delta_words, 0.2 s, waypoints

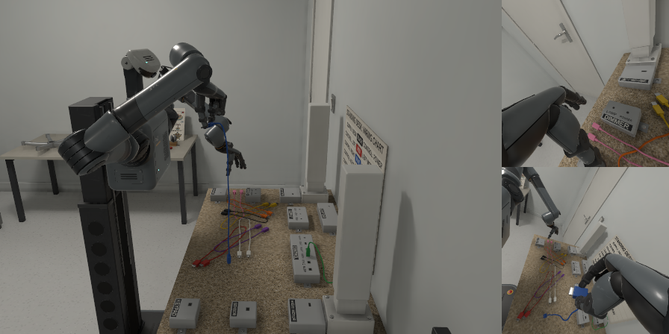R -125 273 1165, -2 100 4, 58 -2 82, 6, tips 18 30 123, 25 60 125, 6 45 63, -14 43 57. L -77 661 1813, 9 99 -6, -58 1 -81, 96, tips 17 13 122, 29 -106 123, 6 -107 125, -18 -107 121. Base. Camera 808, 0 34 94, 100 0 0

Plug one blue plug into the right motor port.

R right 0 close 6t503516495i499484494m500500500r500500500 L right 0 B500500500
